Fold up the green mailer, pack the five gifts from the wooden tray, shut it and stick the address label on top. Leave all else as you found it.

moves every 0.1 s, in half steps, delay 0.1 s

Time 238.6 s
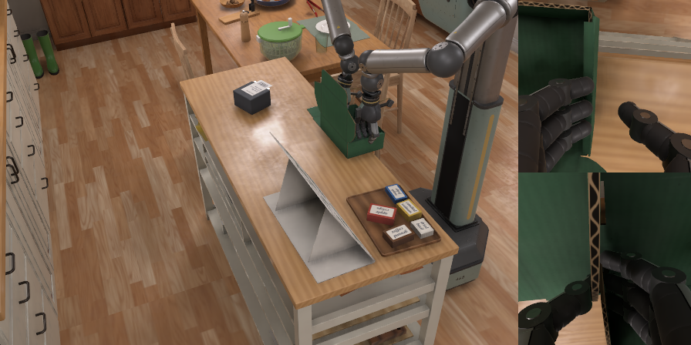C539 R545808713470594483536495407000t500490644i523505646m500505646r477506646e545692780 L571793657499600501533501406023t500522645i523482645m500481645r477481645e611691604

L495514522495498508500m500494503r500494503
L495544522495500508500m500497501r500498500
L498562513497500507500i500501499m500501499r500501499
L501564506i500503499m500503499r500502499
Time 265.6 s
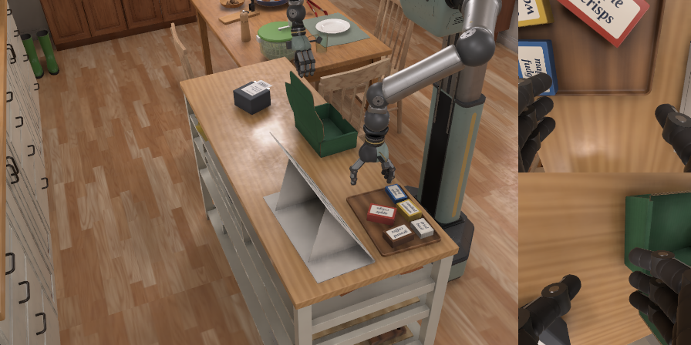C539 R519773748507592462535462414044t500469645i523530647m500530647r477530647e547675836 L563789592499600502401499488095t500557645i523445647m500445647r477445647e626675588

L523506415497560499500
L519504439499544498500
L512498469499524498500
L504496495498506501500
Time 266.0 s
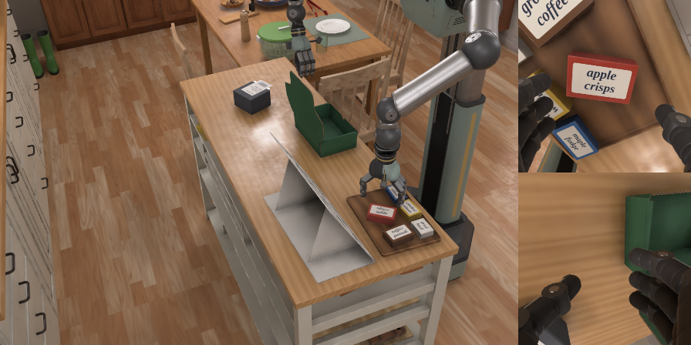C539 R519773748507592463535463414044t500469645i523530647m500530647r477530647e547676836 L568791573501600501406500535095t500557645i523445647m500445647r477445647e628677588

hold
hold
hold
hold
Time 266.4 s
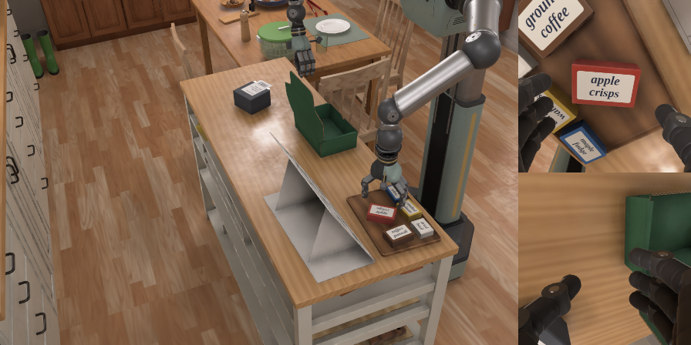C539 R519773748507592462535462414044t500469645i523530647m500530647r477530647e547676836 L568791573500600500407500536095t500557645i523445647m500445647r477445647e629677587

R501498502
R499498503
hold
hold
L501502502
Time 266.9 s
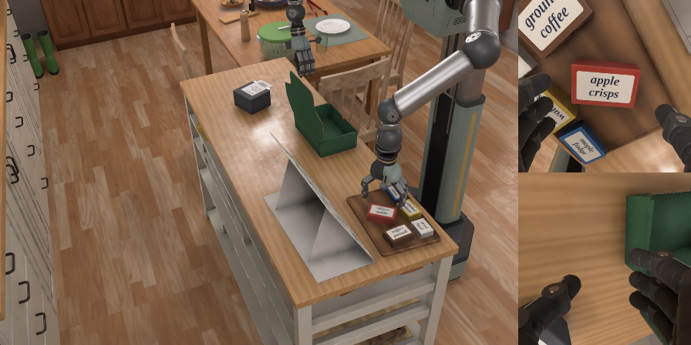C539 R519773748507592462535462414044t500469645i523530647m500530647r477530647e547676836 L568791573500600500407500536095t500557645i523445647m500445647r477445647e629677587

L501516502
L501530502
L503544501500502500500
L503552501
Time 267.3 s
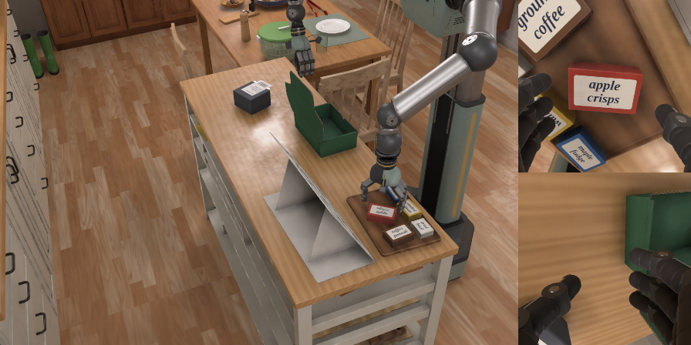C539 R519773748507592462535463414044t500469645i523530647m500530647r477530647e547676836 L568796573500600500407500536095t500557645i523445647m500445647r477445647e627679588

L504546502
L503536501
L502518499
hold
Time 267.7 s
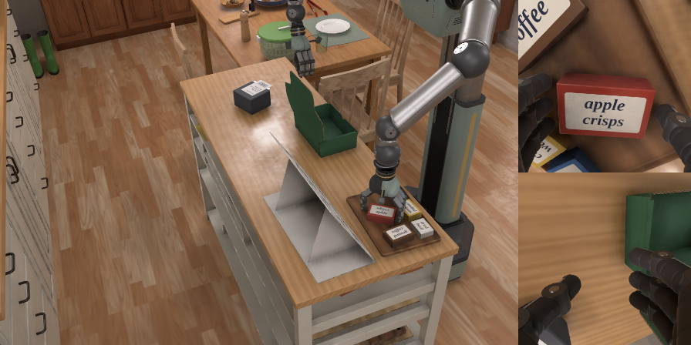C539 R519773748507592463535463414044t500469645i523530647m500530647r477530647e547676836 L568806572500600500407500537095t500557645i523445647m500445647r477445647e624685590

hold
hold
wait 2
L501500502t500496500i500502500m500503500r500502500
L501502502t500493500i500506500m500506500r500506500
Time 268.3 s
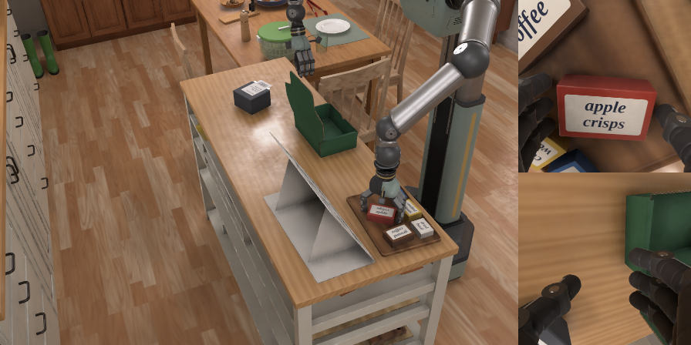C539 R519773748507592462535462414044t500469645i523530647m500530647r477530647e547676836 L568806572500600500407500537094t500557645i523445647m500445647r477445647e624685590

L501498502t500490500i500509500m500509500r500509500
Lt500501500i500499500m500499500r500499500
L502494499t500497500i500501500m500501500r500500499
L503490501t500492500i500502500m500503500r500502500
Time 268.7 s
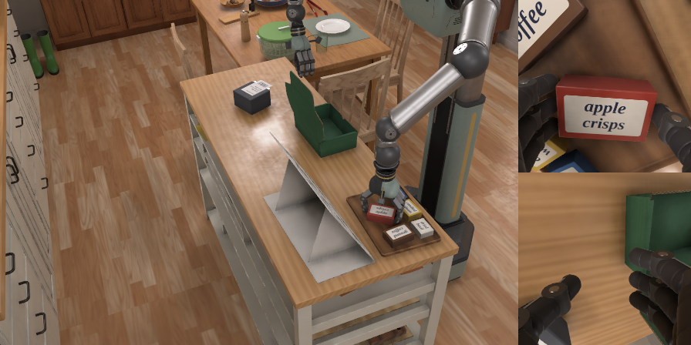C539 R519773748507592462535463414044t500469645i523530647m500530647r477530647e547676836 L568806572500600500407500537085t500552645i523449647m500449647r477449647e623685590

L504472500t500488500i500506500m500506500r500506500
L503450505500498500500t500489499i500506500m500506500r500506500
L498434532500490500500t500489499i500507500m500508500r500507500
L496432566500482500500i500507500
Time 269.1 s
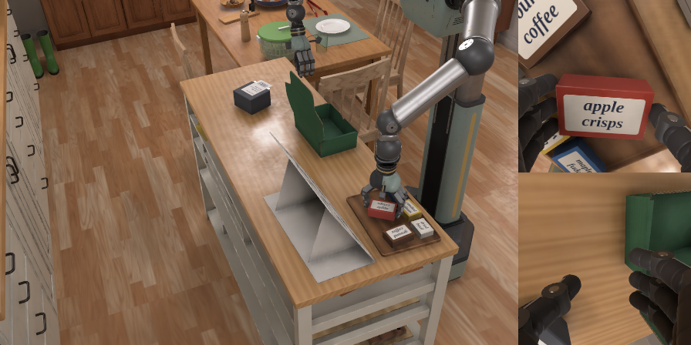C539 R519773748507592463535463414044t500469645i523530647m500530647r477530647e547676836 L568798573500600500406500535080t500549645i523450647m500451647r477451647e626682589

L488446596500474500500t500489500i500508500m500508500r500507500
L484468615502468499500i500507500
R501500502 L478480626502464499500e464496510
L476486622499464498500
